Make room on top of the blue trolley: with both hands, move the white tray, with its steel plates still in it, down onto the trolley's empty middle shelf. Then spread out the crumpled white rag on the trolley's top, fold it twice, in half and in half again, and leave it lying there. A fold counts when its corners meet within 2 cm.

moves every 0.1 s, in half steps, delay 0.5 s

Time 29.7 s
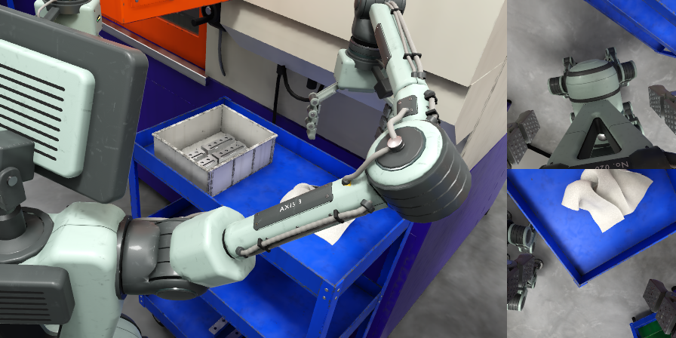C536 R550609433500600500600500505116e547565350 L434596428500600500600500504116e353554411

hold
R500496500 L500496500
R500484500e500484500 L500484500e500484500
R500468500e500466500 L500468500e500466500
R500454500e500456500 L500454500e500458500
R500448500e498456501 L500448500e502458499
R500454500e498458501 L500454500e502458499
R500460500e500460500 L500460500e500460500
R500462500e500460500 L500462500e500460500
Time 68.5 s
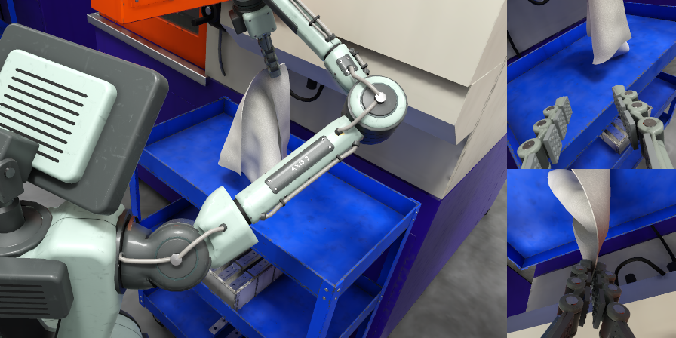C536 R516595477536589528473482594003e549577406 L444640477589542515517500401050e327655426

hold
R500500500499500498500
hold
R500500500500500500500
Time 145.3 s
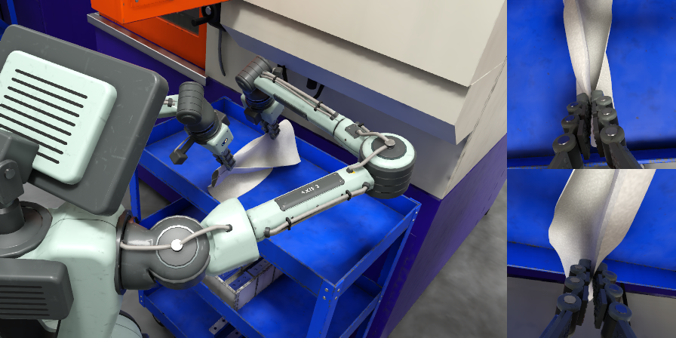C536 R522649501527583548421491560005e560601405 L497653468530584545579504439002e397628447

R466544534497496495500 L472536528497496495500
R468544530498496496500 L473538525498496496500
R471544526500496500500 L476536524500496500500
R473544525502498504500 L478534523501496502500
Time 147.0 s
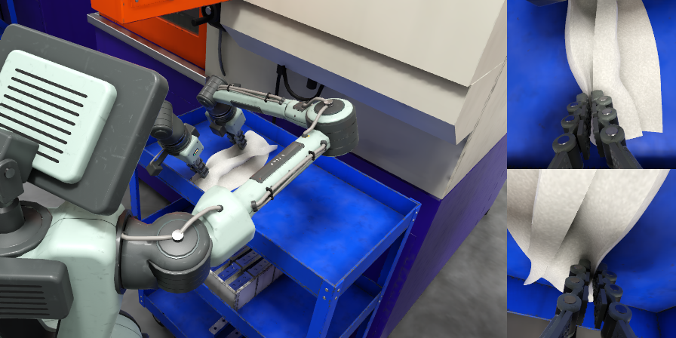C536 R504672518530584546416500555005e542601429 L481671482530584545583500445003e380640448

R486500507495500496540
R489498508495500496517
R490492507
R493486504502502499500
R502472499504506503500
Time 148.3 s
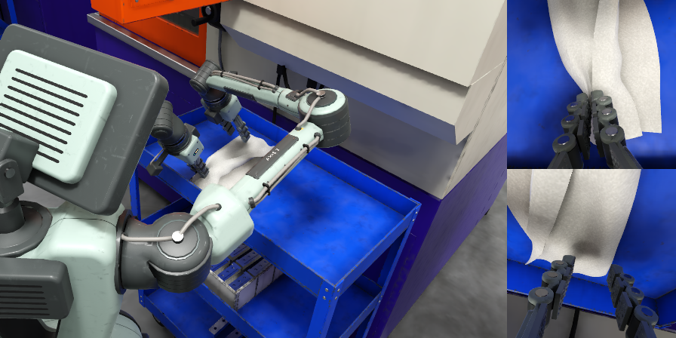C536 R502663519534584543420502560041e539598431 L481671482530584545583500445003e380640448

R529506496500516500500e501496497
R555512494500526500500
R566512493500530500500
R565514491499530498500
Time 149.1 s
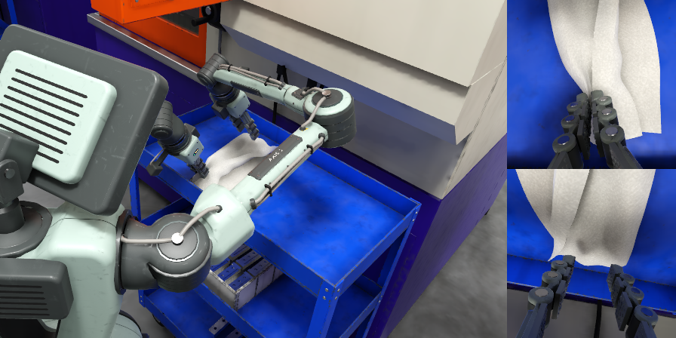C536 R510661517538584539429500570040e541597429 L481671482530584545583500445003e380640448

R512532505
R509528504e497502504
R505516502e497500504
R501504502
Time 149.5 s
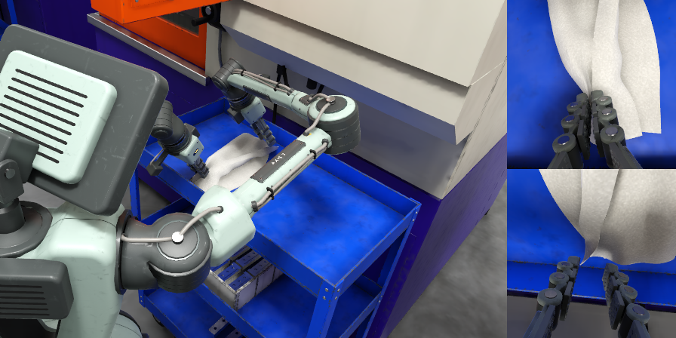C536 R522664516545584531444500583030e543599428 L481671482530584545583500445003e380640448

hold
hold
hold
hold
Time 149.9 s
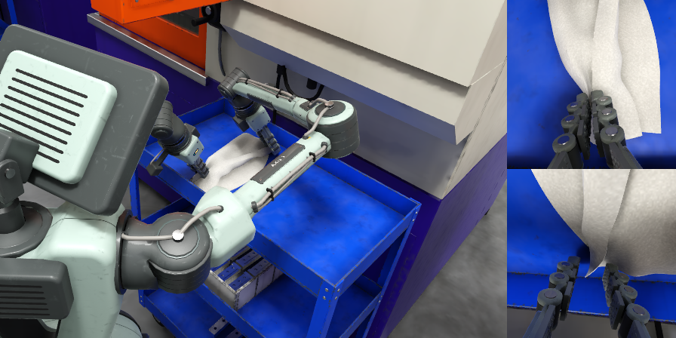C536 R526671517546584529446500584029e543601429 L481671482530584545583500445003e380640448

hold
R499494498500496500500 L500498500500500500525
R498486496500490500500 L500494500
R496480497500488500500 L500490500
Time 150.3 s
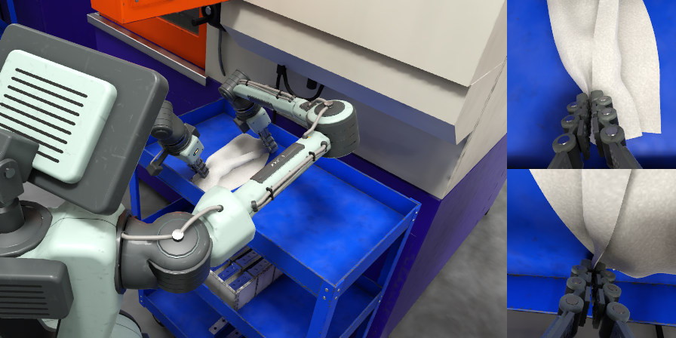C536 R526672517546584529446500584002e543602429 L481671482530584545583500445003e380640448

R496478497500488500500 L500486500500502500531
R493472495500486500500 L502482499500504500500
R491466491500486500500 L504476495501504502500
R488462490499486498500 L506470495501504502500
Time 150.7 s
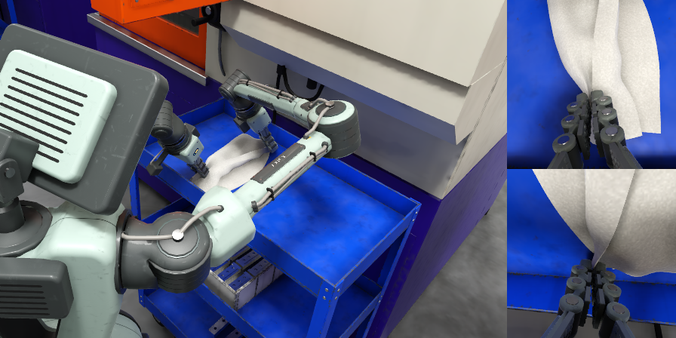C536 R526671516545584530444500583002e543602428 L481671482530584545584499445003e380640448

R488460490499486498500 L504468495500506500500
R488460490500486500500 L504468495500506500500
R489462492500486500500 L504470495500506500500
R495478496 L505482497
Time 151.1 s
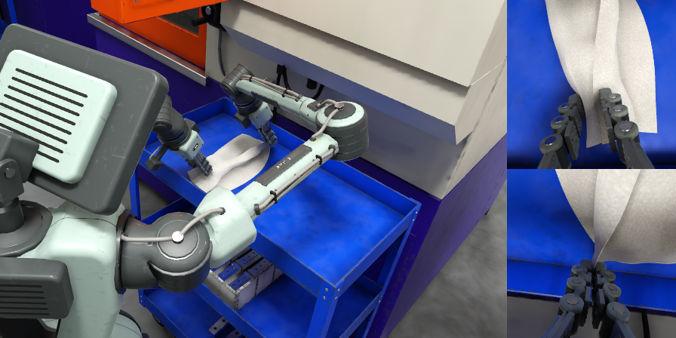C536 R524665515541584535436500577002e546600425 L481668482531584545582500443027e380638448

R497492499498498501500
hold
hold
hold
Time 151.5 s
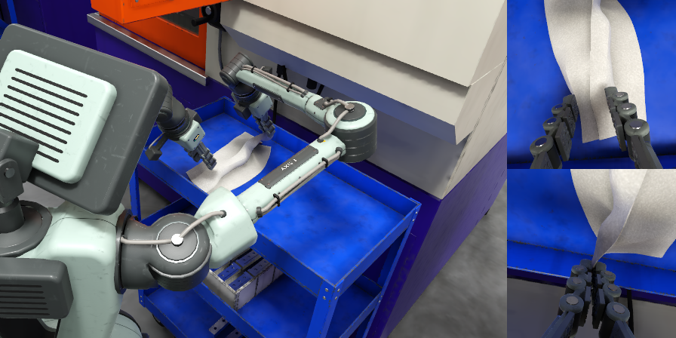C536 R522656513538584540428500569002e549598421 L483660481532584544580500440034e381635449

hold
hold
hold
R506500503508500498500e503496494 L497498511493502490500
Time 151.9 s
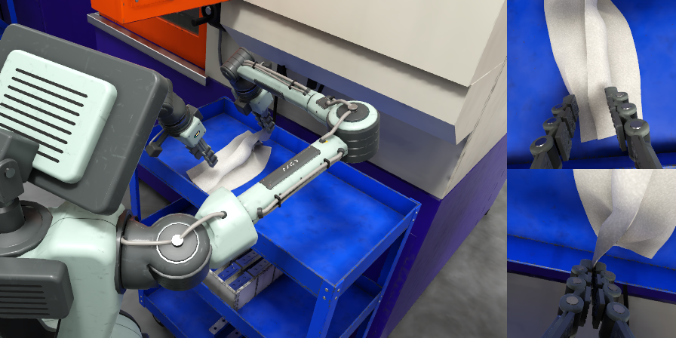C536 R521654513537584540426500568002e549597420 L483659481533584543579500439034e382634449

R513498507514502497500 L493498522485504481500
R515494508517504498500 L492498524484506477500
R515494508516504496500 L494498523484506477500
R515496508518504495500 L494498523482504478500
R514496509518504495500 L492498524482504478500
R514496506516504496500 L494498523484506477500
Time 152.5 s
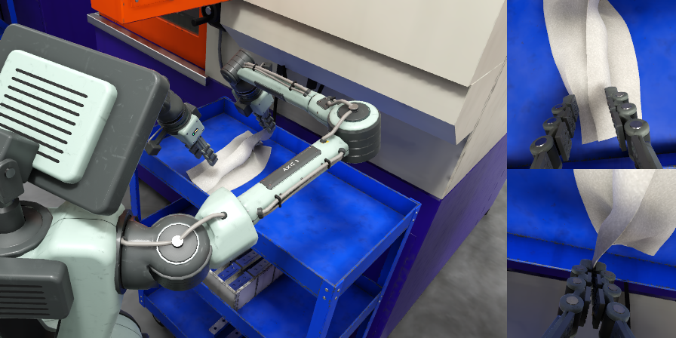C536 R522654513538582543427498568002e549597420 L483659482538584540579494438034e381635449

R514496506514504497500 L495498521484506479500
R509498504511502499500 L497498515491502487500
L498500505
hold
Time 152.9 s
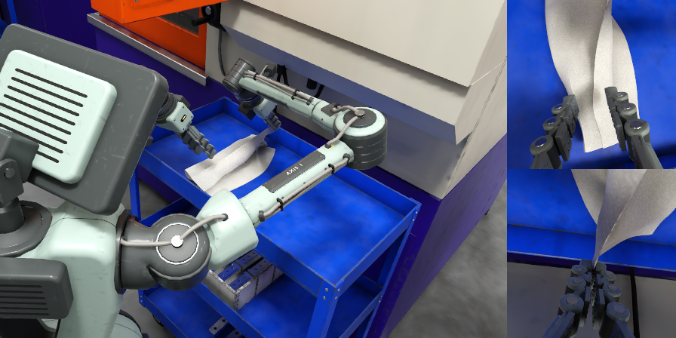C536 R526653515542574552429491570002e552598417 L481658487553580526573472438034e374641447

hold
hold
hold
hold
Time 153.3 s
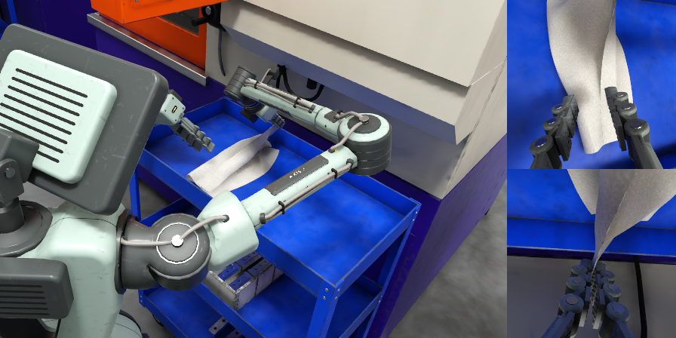C536 R528652516544569558430486570002e554600415 L480658491564575517567457439034e372646446

hold
L525520496491508491500
L546538494482514482500
L541540492486510487500
L525530492
L518528491
L519528493
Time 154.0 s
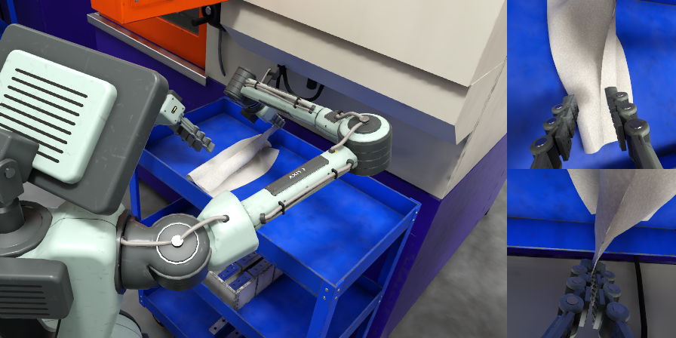C536 R528652516544569558430486570002e554600415 L480658491564575518567458439034e371646446

L520518490
L519504484
L512494485e501494502
L506490490
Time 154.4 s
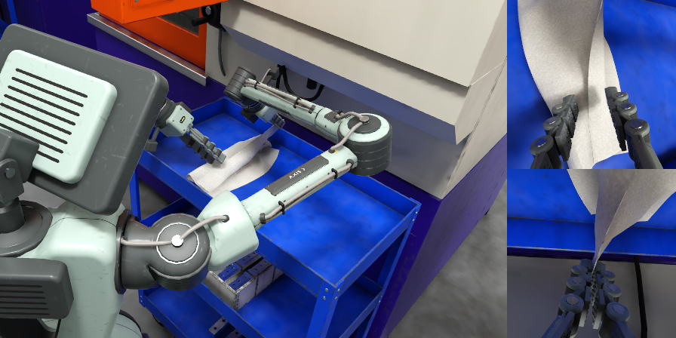C536 R528652516544569558430486570002e554600415 L488666489571570506558447439034e377652444

hold
L501498497
L499500498500500500479
L500500500
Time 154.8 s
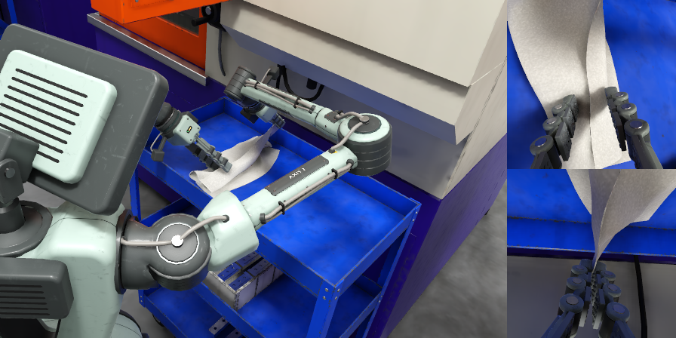C536 R528652516544569558430486570002e554600415 L493669487571570507559447439034e380655443

hold
hold
hold
hold
